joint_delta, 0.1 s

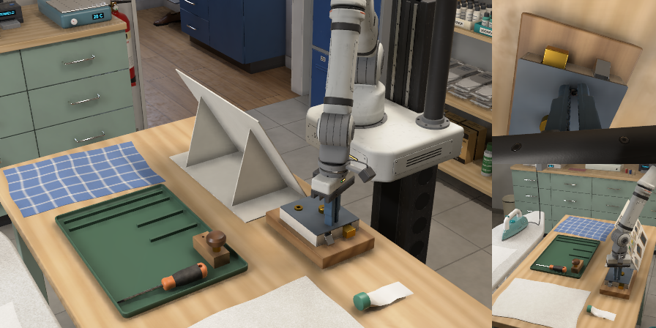R joints -42 32 123 0 25 113, 384 296 79, 1 1 -100, 94 34 1, 8. Torso joints 609. Base. Camera 1240 1314 933, -46 -75 -47, -84 54 -2

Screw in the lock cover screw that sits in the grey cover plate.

R500499500504500789492
